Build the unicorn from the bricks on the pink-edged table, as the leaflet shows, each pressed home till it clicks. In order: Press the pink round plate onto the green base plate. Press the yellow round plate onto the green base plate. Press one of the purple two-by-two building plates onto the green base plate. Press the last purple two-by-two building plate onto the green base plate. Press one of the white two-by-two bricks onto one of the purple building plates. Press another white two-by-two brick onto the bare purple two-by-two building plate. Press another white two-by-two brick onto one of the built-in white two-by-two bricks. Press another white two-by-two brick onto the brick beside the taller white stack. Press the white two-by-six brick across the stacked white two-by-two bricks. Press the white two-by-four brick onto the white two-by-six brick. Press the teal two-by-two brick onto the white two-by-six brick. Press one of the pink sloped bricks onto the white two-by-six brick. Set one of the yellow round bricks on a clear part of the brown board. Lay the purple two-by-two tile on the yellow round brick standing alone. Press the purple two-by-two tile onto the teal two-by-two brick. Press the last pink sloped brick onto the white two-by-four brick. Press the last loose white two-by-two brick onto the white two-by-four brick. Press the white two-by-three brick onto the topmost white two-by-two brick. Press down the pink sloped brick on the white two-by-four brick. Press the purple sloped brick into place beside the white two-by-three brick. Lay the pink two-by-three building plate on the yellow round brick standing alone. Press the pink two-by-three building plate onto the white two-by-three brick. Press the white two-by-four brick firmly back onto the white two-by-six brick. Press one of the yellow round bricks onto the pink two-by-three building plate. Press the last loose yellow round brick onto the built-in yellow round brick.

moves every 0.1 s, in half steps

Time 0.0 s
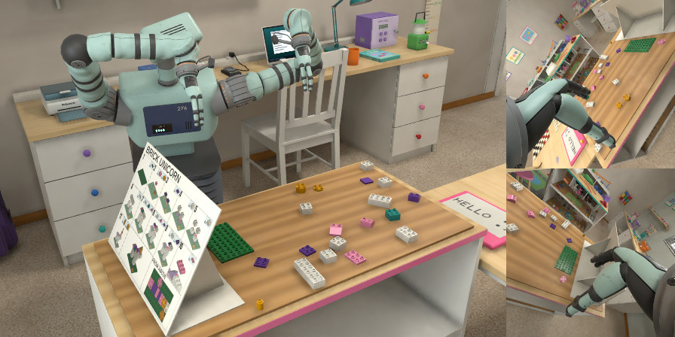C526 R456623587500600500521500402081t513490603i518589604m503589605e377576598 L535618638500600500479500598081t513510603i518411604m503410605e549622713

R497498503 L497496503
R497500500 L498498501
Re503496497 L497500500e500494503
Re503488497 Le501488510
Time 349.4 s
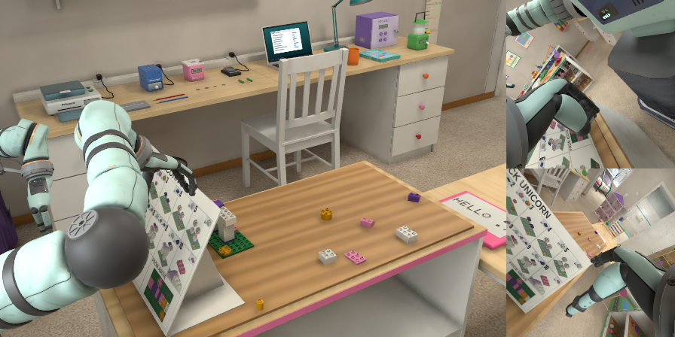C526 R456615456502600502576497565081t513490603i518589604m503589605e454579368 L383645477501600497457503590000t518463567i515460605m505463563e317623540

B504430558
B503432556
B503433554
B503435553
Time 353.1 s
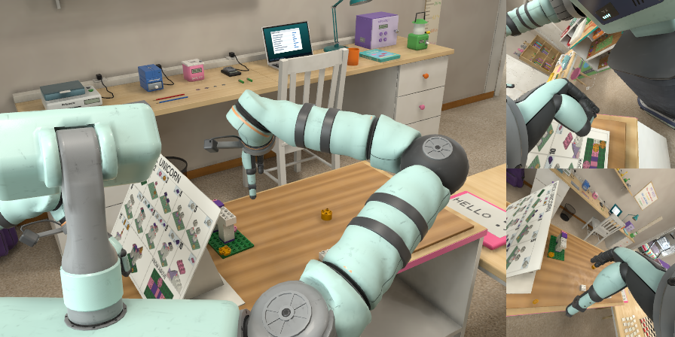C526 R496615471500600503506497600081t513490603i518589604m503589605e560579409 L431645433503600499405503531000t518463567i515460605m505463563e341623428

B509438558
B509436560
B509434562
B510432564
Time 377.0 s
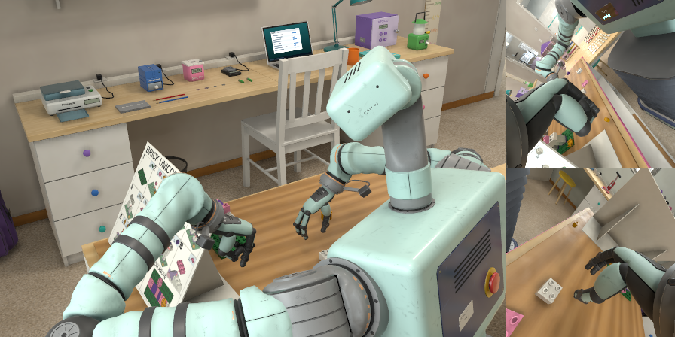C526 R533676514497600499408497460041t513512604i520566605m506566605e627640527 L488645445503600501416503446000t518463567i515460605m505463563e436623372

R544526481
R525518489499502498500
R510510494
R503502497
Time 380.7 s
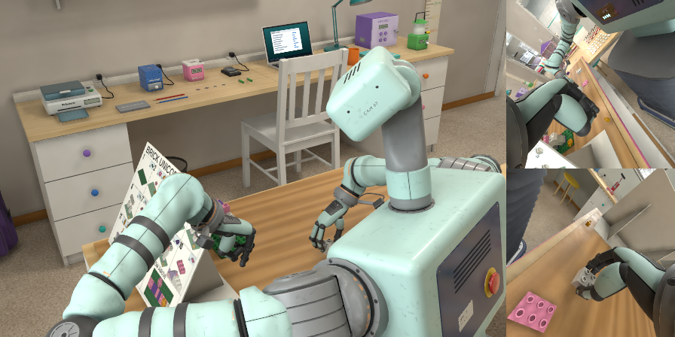C526 R539682511497600499409497458028t513518605i520559605m506559605e633643522 L488645445502600501416503446000t518463567i515460605m505463563e436623372

R502476499
R502490499
hold
hold
R487490503
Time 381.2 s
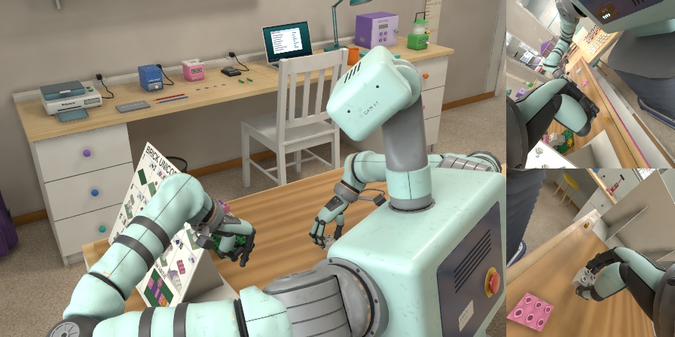C526 R539680511497600499409497458028t513518605i520559605m506559605e633641523 L488645445503600501416503446000t518463567i515460605m505463563e436623372

R470480507
R446470514
R426460523
R415456527501498502500
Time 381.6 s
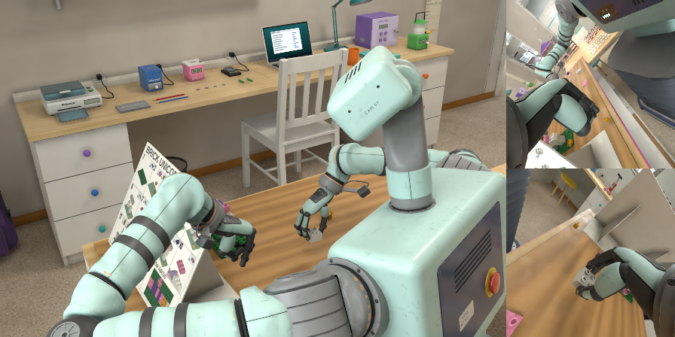C526 R528675515498600499409498458028t513518605i520559605m506559605e621641529 L488645445502600501416503446000t518463567i515460605m505463563e436623372

R413454526503496500500e398506531
R410456526
R410458526
R408460528501498502500
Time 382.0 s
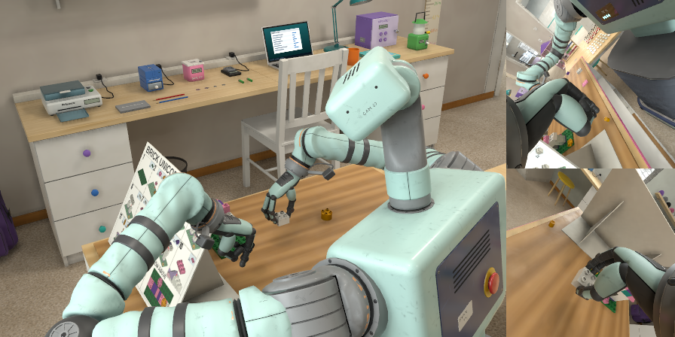C526 R508666521499600499410499456028t513518605i520559605m506559605e599641535 L488645445502600501416503446000t518463567i515460605m505463563e436623372

R408464528
R407470529501498502500
R408474528
R418482524
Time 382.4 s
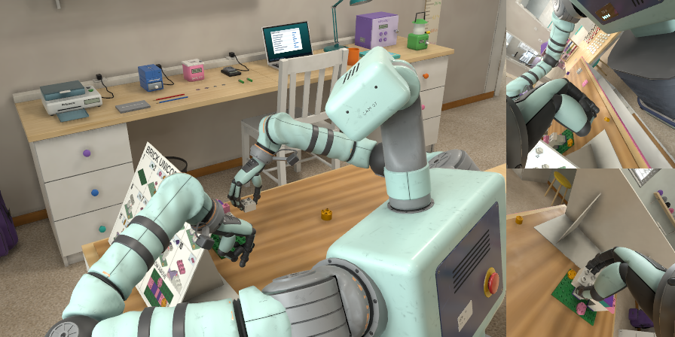C526 R487660528499600499411499455028t513518605i520559605m506559605e577637535 L488645445502600501416503446000t518463567i515460605m505463563e436623372

R431492521501500502500
R456504513
R481510505
R496508501
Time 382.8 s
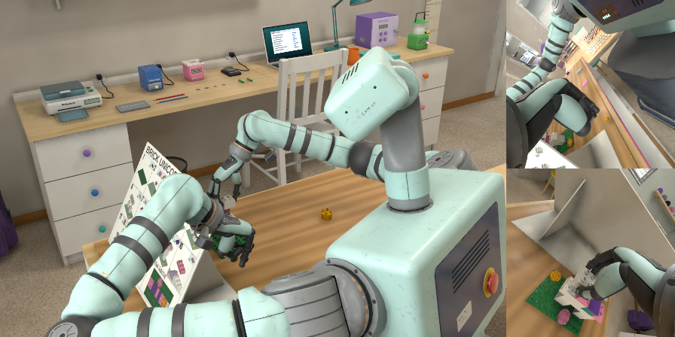C526 R476660531499600499411499454028t513518605i520559605m506559605e566635532 L487645445503600501416503446000t518463567i515460605m505463563e436623372

hold
R503498500501500502500
hold
R502498499
hold
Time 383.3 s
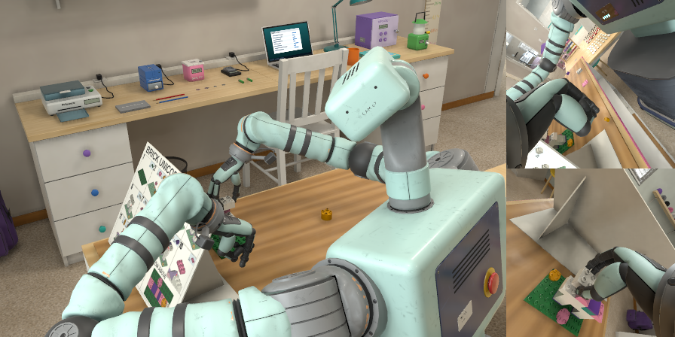C526 R476661531498600500411498454028t513518605i520559605m506559605e566636532 L488645445503600501416503446000t518463567i515460605m505463563e436623372

hold
R503498500500498500500
R503504500
R502516499
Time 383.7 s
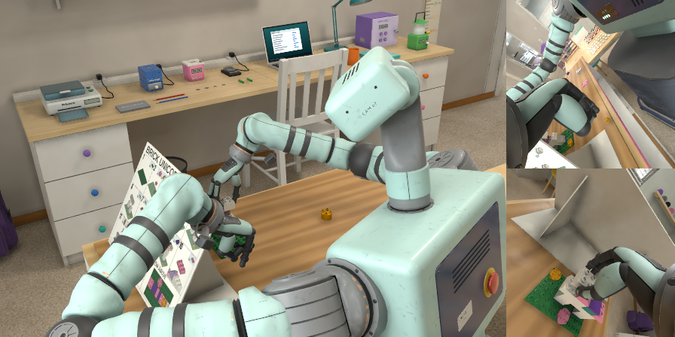C526 R476662532498600500411498453028t513518605i520559605m506559605e566636532 L488645445503600501416503446000t518463567i515460605m505463563e436623372

R502526499
R503520500
R501512502
R500506500
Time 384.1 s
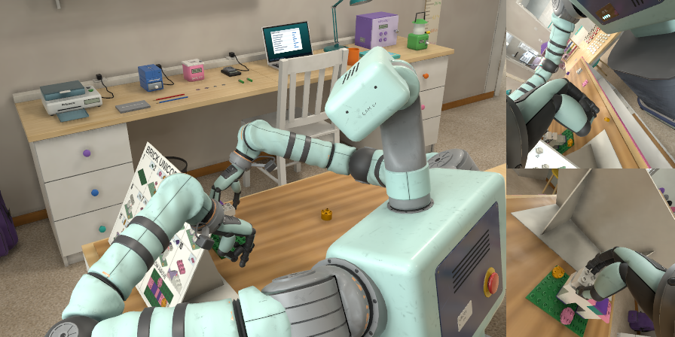C526 R476667532498600499411498454028t513518605i520559605m506559605e566639531 L488645445503600501416503446000t518463567i515460605m505463563e436623372

R502502499
R503502500
R503504500
R502502499
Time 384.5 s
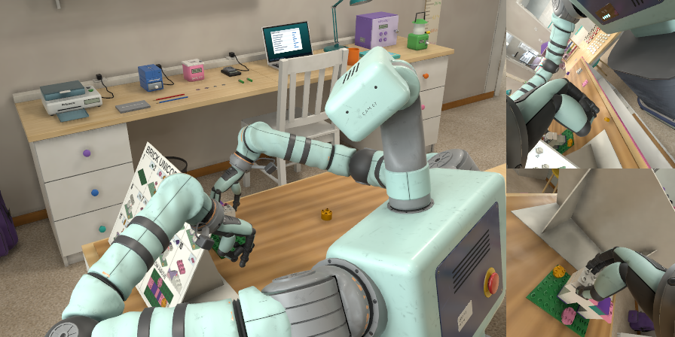C526 R476668532498600500411498454028t513518605i520559605m506559605e566640531 L488645445503600501416503446000t518463567i515460605m505463563e436623372

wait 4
R502500499t502514497i499493499m499495499
R502502499t503523493i498489497m499491497
R502506499t504528490i498487496m499489496
R502508499i498486496m500488496
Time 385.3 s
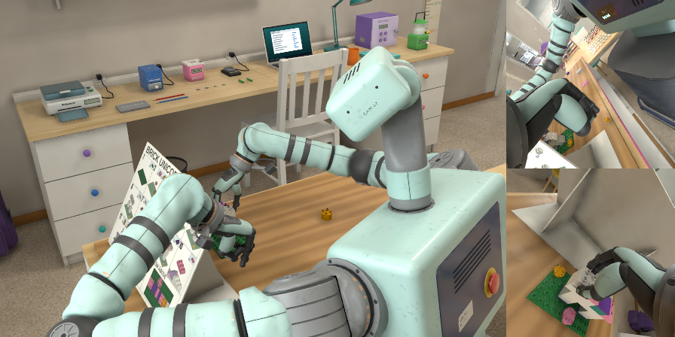C526 R476668532498600500411498454026t513520604i520558605m505558605e566640531 L488645445502600501416503446000t518463567i515460605m505463563e436623372

R502512499
R502516499
hold
hold
hold
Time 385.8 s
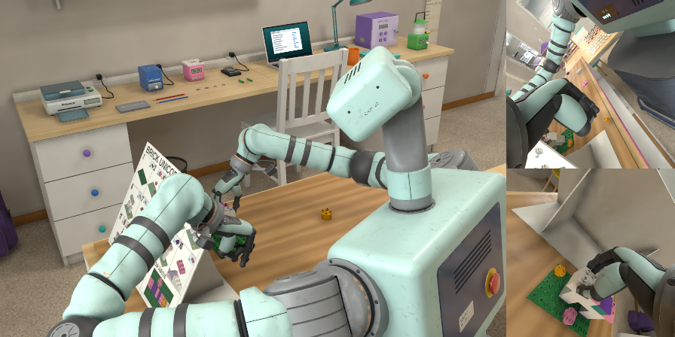C526 R476669532498600500411498454026t513520604i520558605m506558605e566640531 L488645445503600501416503446000t518463567i515460605m505463563e436623372

R502504499t501514497i499493499m499494499
R502498499t500501500i500500501m500499500
R502494499t500499500i500501500m500501500
R502490499t500499500i500501500m500502500
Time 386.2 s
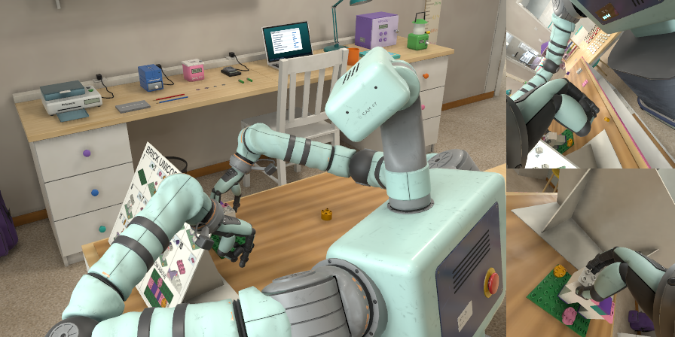C526 R476669532499600499411498454030t513518604i520560606m506560605e566640531 L487645445503600501416503446000t518463567i515460605m505463563e436623372

R503482497t500499499i500502499
R506472498t500498500i500503500m500503500
R520462499t500492500i500508500m500507500
R538460499t500497500i500503500m500504500
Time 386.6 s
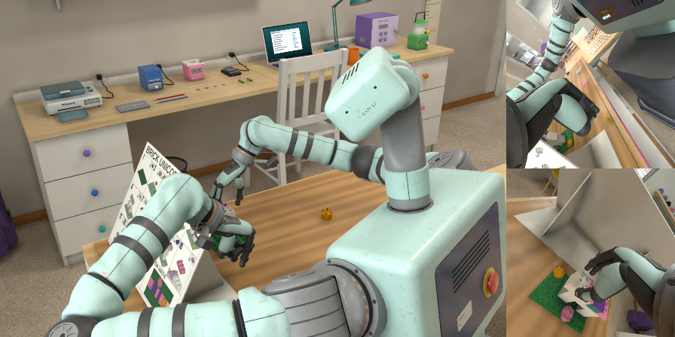C526 R478664532498600500411498454036t513515604i520563606m506563605e568638532 L488645445503600501416503446000t518463567i515460605m505463563e436623372

R568470500t500497500i500503500m500503500
R595484501
R608494501e597510513
R608500501497500500500e599508506
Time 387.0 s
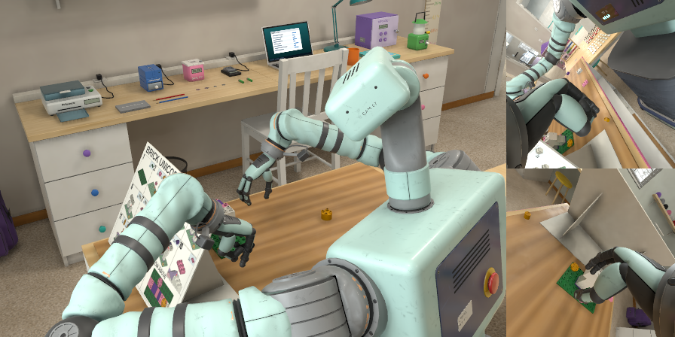C526 R499660532497600500411498454041t513512604i520566606m506566605e586637536 L488645445503600501416503446000t518463567i515460605m505463563e436623372

R606504502e601498499
R608504501e603492492
R608506501499500498500
R608510501
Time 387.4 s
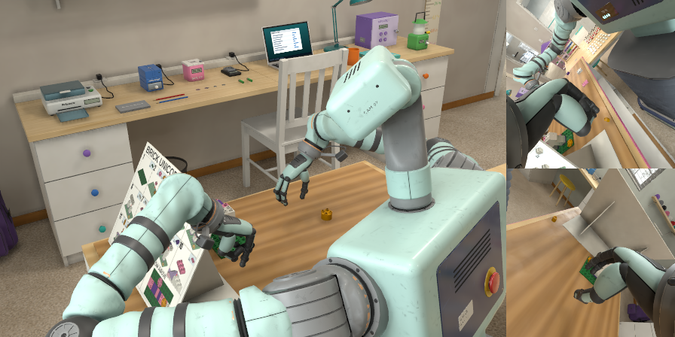C526 R522662533497600500411497454041t513512604i520566606m506566605e610636535 L488645445503600501416503446000t518463567i515460605m505463563e436623372

R608512501
R607514499499502498500
R605518501
R605522501e584490450
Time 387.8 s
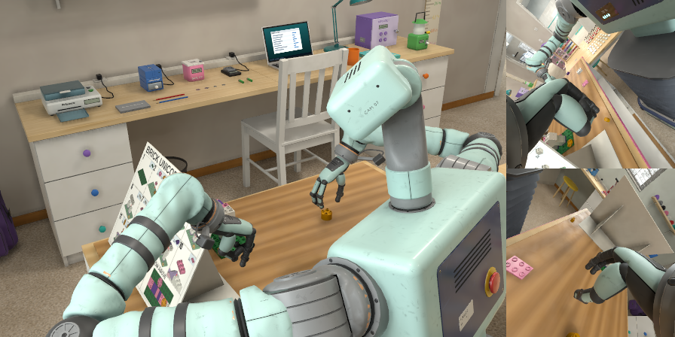C526 R542665533497600500411497455041t513512604i520566606m506566605e633630526 L488645445503600501416503446000t518463567i515460605m505463563e436623372

R605524501e576508444
R604526499
R604528499
R603528502
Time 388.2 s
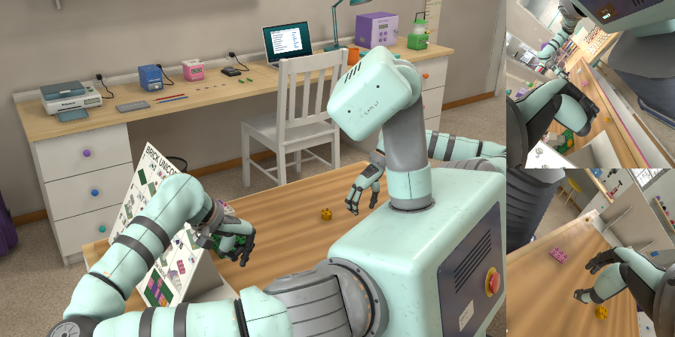C526 R568672533497600499411497455042t513512604i520566606m506566605e650633512 L488645445503600501416503446000t518463567i515460605m505463563e436623372

R603528502499502498500
R601530499
R591528499
R575526499
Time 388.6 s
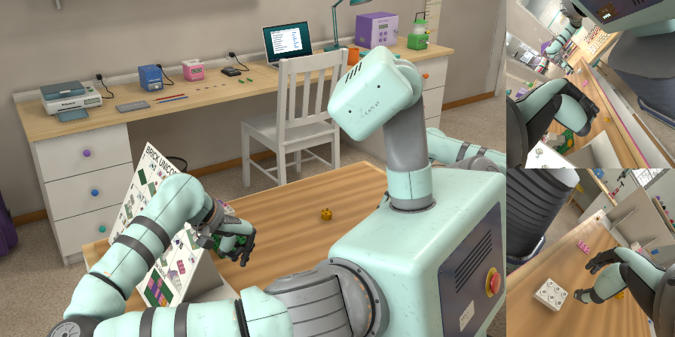C526 R588678534496600499410496456042t513512604i520566606m506566605e660638497 L488645445503600501416503446000t518463567i515460605m505463563e436623372

R551520499
R528514500500500497500
R513508500
hold
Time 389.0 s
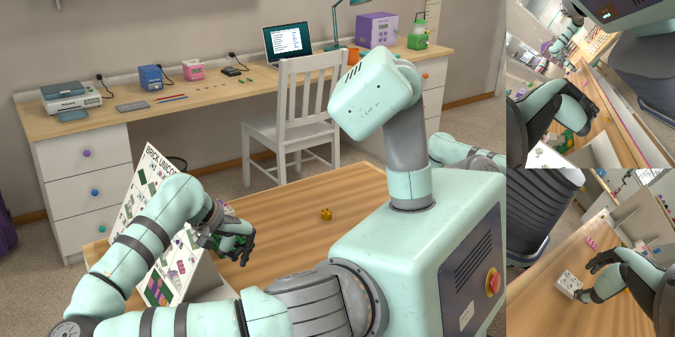C526 R594681534497600499410497456042t513512604i520566606m506566605e662639492 L488645446503600501416503446000t518463567i515460605m505463563e436623372

hold
hold
R503508500500498500500
R504520502500496500500
R505532503502496499500
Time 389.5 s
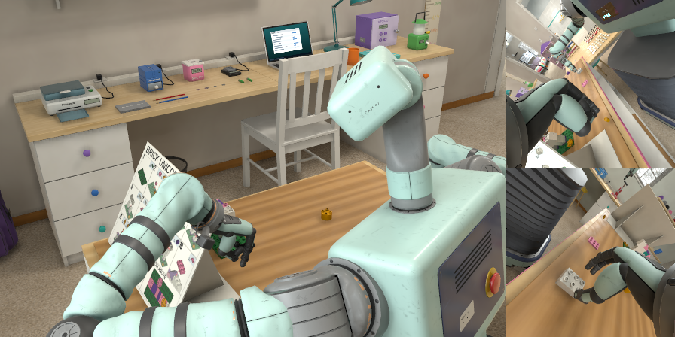C526 R594684534497600499411497455042t513512604i520566606m506566605e661640493 L488645445502600501416503446000t518463567i515460605m505463563e436623372

R504536502
R502528499500498500500
R502516499
hold
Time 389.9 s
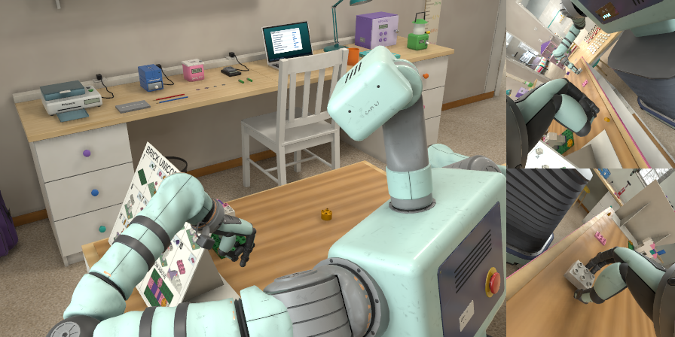C526 R595691535498600499412497453042t513512604i520566606m506566605e660643493 L488645446502600501416503446000t518463567i515460605m505463563e436623372

R500498497
Rt500504500i500497500m500497500
Rt500509500i500491500m500492500
Rt500503500i500499500m500499500
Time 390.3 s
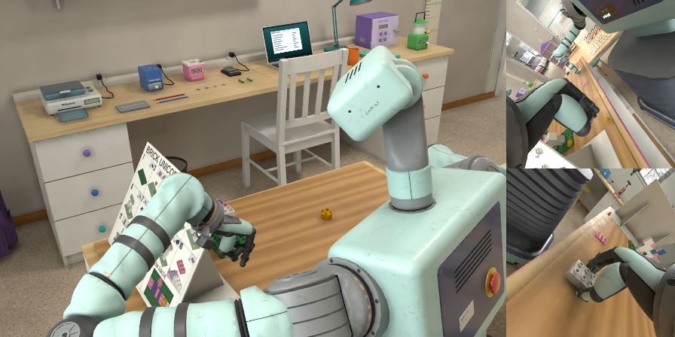C526 R595691535498600499412498453032t513517604i520561606m506562605e660644492 L488645446502600501416503446000t518463567i515460605m505463563e436623372

Rt500507499i500497499m500497499
Rt500503500i500495500m500496500
Rt500503500i500495500
Rt500500501i499500500m500501500
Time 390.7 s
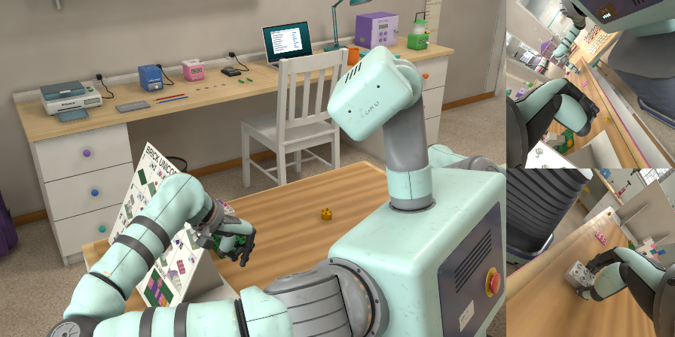C526 R595691535498600499412498453029t513518605i520559606m506560606e660644492 L488645445502600501416503446000t518463567i515460605m505463563e436623372

Rt501506499i499500499m500500499
Rt501508498
R500492500t501508498i500496499m500496499
R500486500t500506499
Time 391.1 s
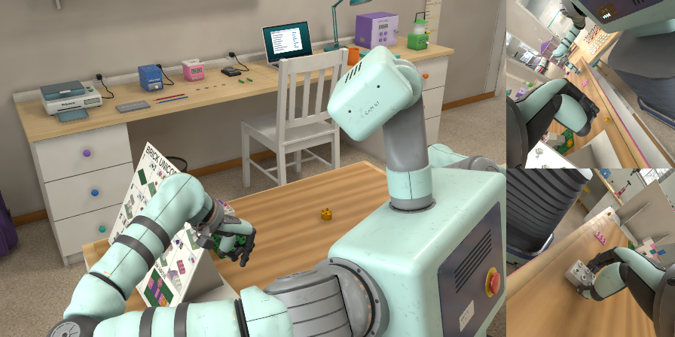C526 R595690535498600499412498453028t513520604i520561605m506561605e660643493 L488645446502600501416503446000t518463567i515460605m505463563e436623372

R500476497
R500466497
R500460497e504484505
R500460497
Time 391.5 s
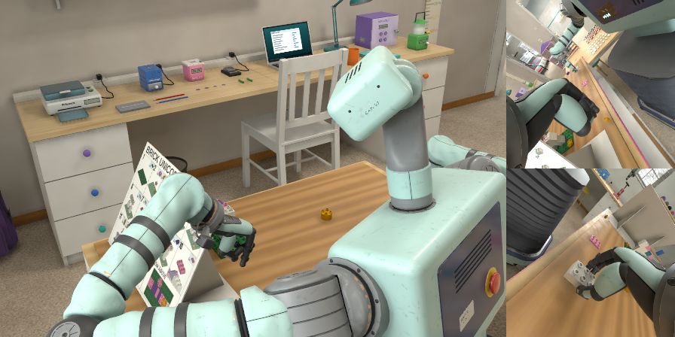C526 R595683535498600499412498453028t513519604i520560605m506560605e661640493 L488645446502600501416503446000t518463567i515460605m505463563e436623372

R500470497
R500482497
hold
hold
hold
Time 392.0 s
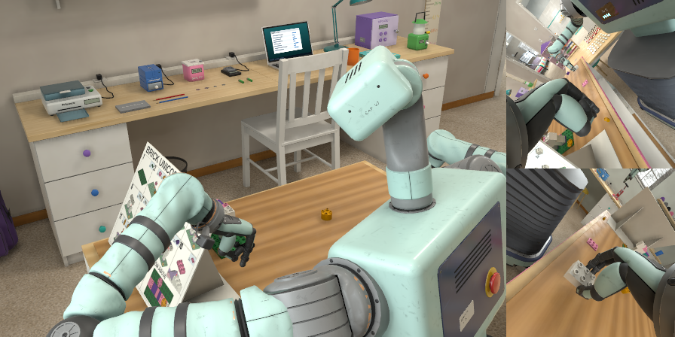C526 R595680535498600499412498453028t513519604i520560605m506560605e662638494 L488645446503600501416503446000t518463567i515460605m505463563e436623372

R485490497
R466484497
R438476495
R415468493
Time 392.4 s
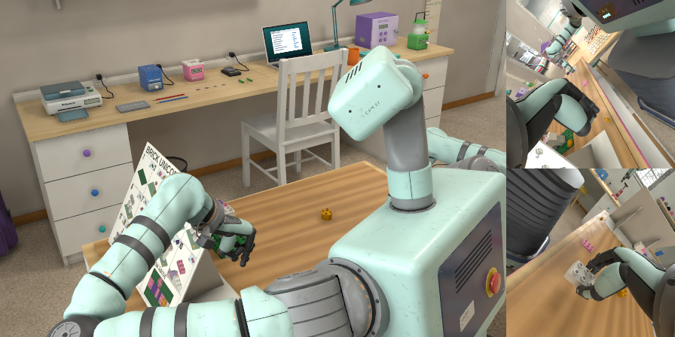C526 R587678535498600499412498453028t513519604i520560605m506560605e659636499 L488645445502600501416503446000t518463567i515460605m505463563e436623372

R404464492
R401462491
R400462493
R400462493
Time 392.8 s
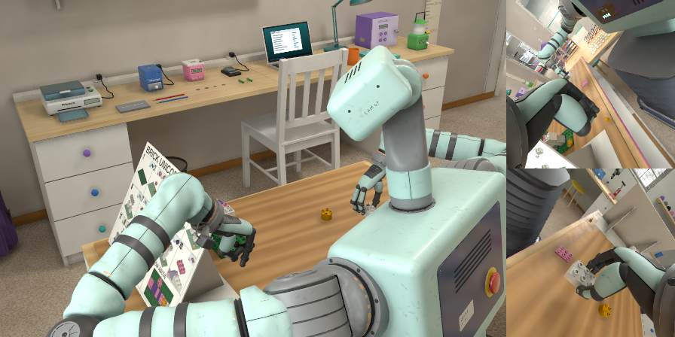C526 R568671534499600499412498453028t513519604i520560605m506560605e649631514 L488645446502600501416503446000t518463567i515460605m505463563e436623372

R399462491e432476565
R399464491501500502500e422486563
R397466492e417502557
R397468492e406518550
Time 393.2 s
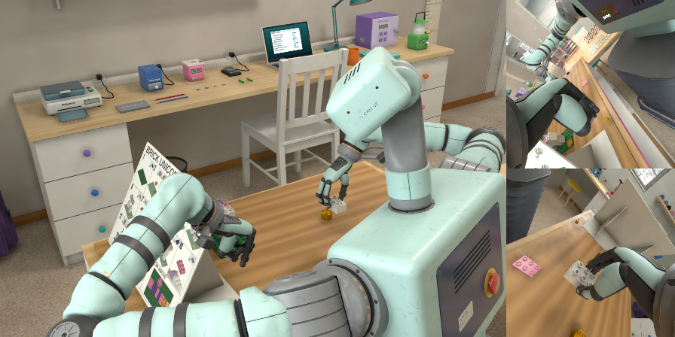C526 R543664532500600499412499453028t513519604i520560605m506560605e632627527 L488645446502600501416502446000t518463567i515460605m505463563e436623372

R396472491e398528544
R393476491
R393480491
R393482491
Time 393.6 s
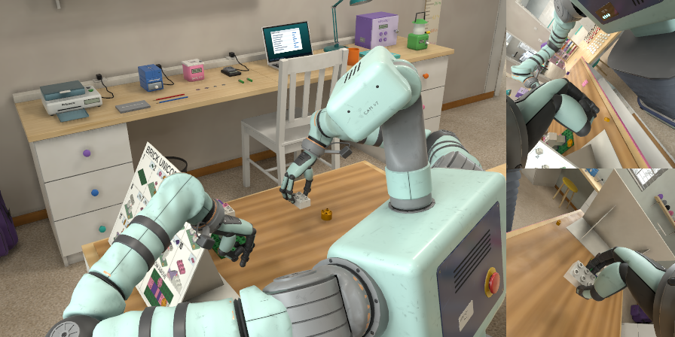C526 R520659531500600499412499453028t513519604i520560605m506560605e609632536 L488645446502600501416502446000t518463567i515460605m505463563e436623372

R393484491
R393486491
R393486491
R396488491
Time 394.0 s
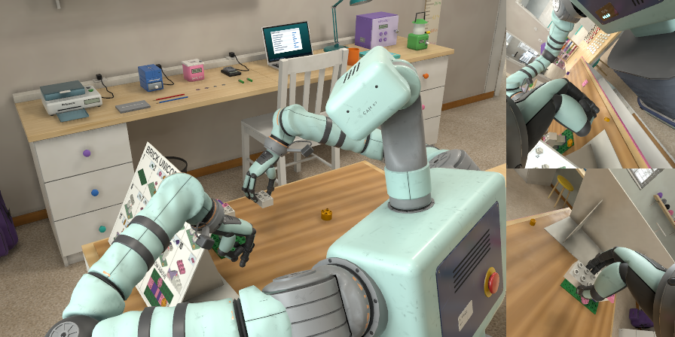C526 R496657530499600498412499453028t513519604i520560605m506560605e585633537 L488645445502600501416503446000t518463567i515460605m505463563e436623372

R407496492
R423502492
R451508494
R478510495
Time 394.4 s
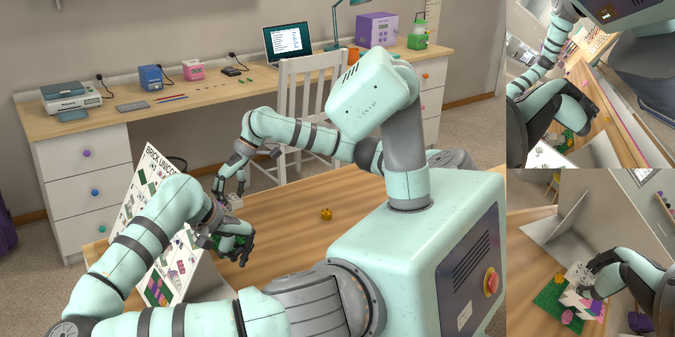C526 R479657529499600499412499453028t513519604i520560605m506560605e569633534 L487645445503600501416503446000t518463567i515460605m505463563e436623372

R493506498
hold
R502498499
hold
hold
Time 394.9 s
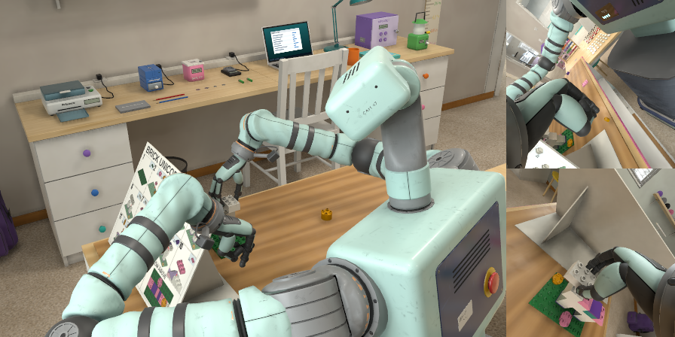C526 R478659529499600499412498453028t513519604i520560605m506560605e568634533 L488645445503600501416503446000t518463567i515460605m505463563e436623372

R502506499502502499500
R502514499
R503514497
R503512497
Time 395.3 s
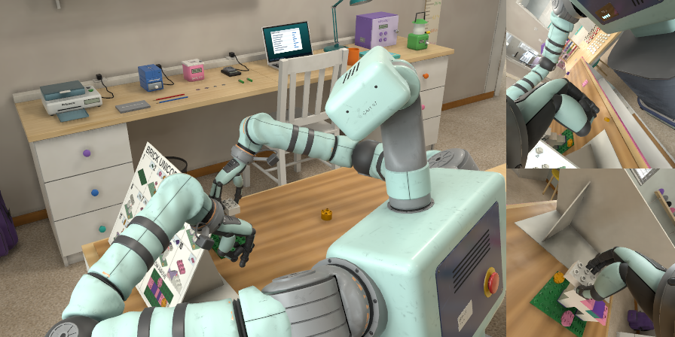C526 R478661529499600500411499454028t513519604i520560605m506560605e568635533 L488645445503600501416503446000t518463567i515460605m505463563e436623372

R502508499
R502504499499500498500t501508499i500497500m499498500
R502502499
hold
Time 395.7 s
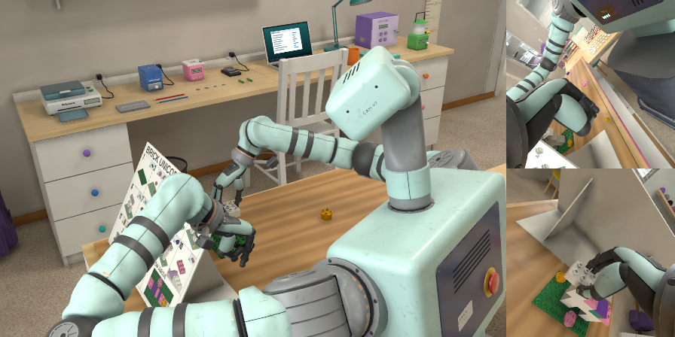C526 R478663529500600499411500454028t513520605i520560605m505560605e568636533 L488645445503600501416503446000t518463567i515460605m505463563e436623372

hold
hold
hold
R502500499t501513496i499493498m500494498
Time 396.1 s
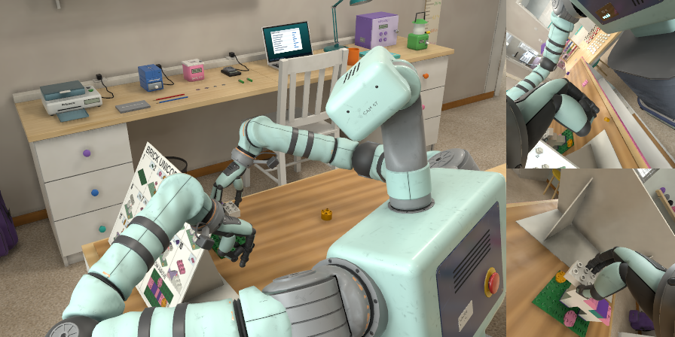C526 R478663529500600499411500454028t513520605i520560605m505561605e568636533 L488645445503600501416503446000t518463567i515460605m505463563e436623372

R502502499t502522493i499489497m500489497
R502504499t502526490i498486496m500487496
R502506499t502526490
R502510499
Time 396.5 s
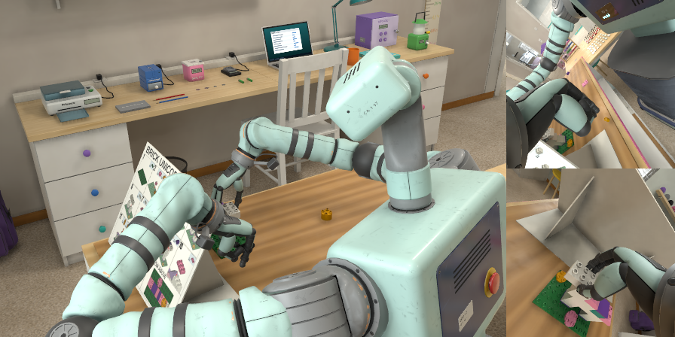C526 R478664529500600499411500454026t513521604i520560605m506560605e568636533 L488645445503600501416503446000t518463567i515460605m505463563e436623372

R500510500
hold
hold
hold
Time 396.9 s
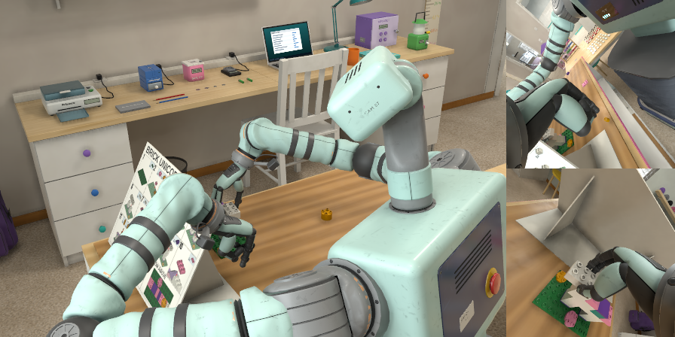C526 R478664529499600499411499454026t513521604i520559605m506559605e568637533 L488645445503600501416503446000t518463567i515460605m505463563e436623372

R500510500t502528489i499486496m499487496
hold
R502512499t502529489
hold
hold
R500514500
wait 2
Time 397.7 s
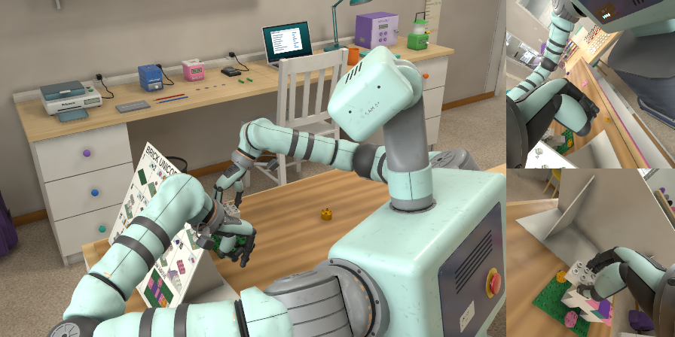C526 R478664529499600499411499454026t513521604i521559605m505559604e568637533 L488645445502600501416503446000t518463567i515460605m505463563e436623372

hold
R502506499t501515496i499493499m500493498
R502498499t499500500i500500501m500499500
R502494499t500499500i500501500m500501500
R503492497t500499500i500502500m500502500
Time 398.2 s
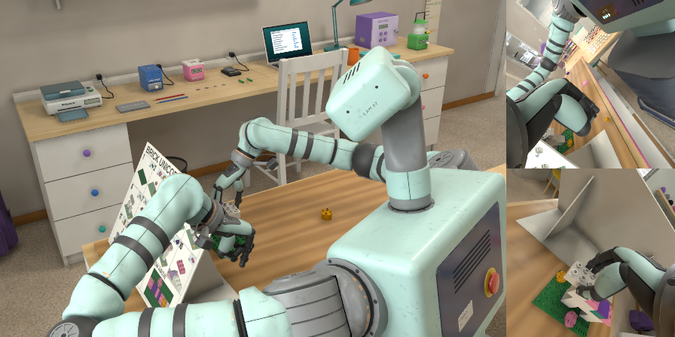C526 R478664529500600499411500454028t513519604i521560605m505559605e568636533 L487645445503600501416503446000t518463567i515460605m505463563e436623372

R503484497t500499500m500502500
R503476497t500498500i500503500m500503500
R503470497t500492500i500507500m500507500
R502468499t500493500m500505500
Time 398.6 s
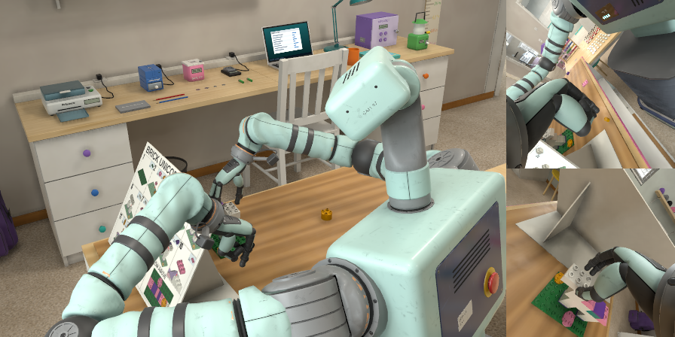C526 R478660528500600499411500454036t513516604i521564605m505564605e568634533 L488645445502600501416503446000t518463567i515460605m505463563e436623372

R502478499t500495500i499504500
Rm500501500
R503498500
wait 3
Rt504502501i500503500m500501501
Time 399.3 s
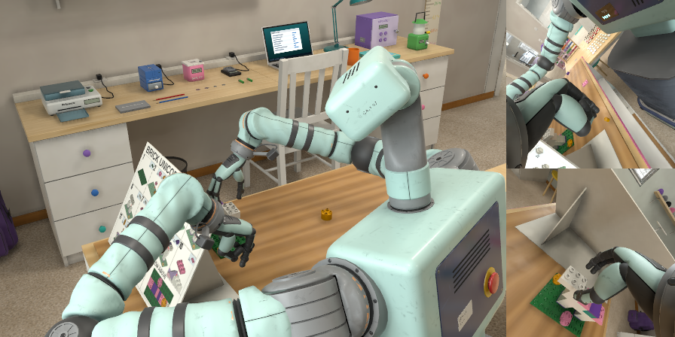C526 R478657529500600499411500454044t513511604i520568605m506567605e568633534 L488645445503600501416503446000t518463567i515460605m505463563e436623372

Rt524514499i501517498m500509501
Rt541533489i502534491m500527501
Rt541550474i502541483m499550488
Rt519558463i501532482m498546484
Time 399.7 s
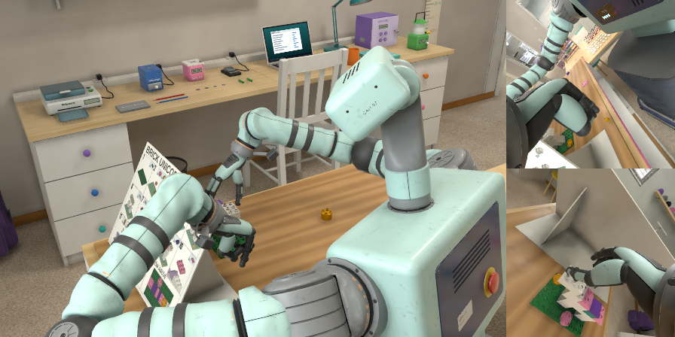C526 R478658529500600499411500454046t553538596i522599598m506595606e568633534 L488645445503600501416503446000t518463567i515460605m505463563e436623372

Rt495549465
Rt485530479i500508493m499511491
Rt489512493i499500500m500502497
Rt496496504i495482514m499484510
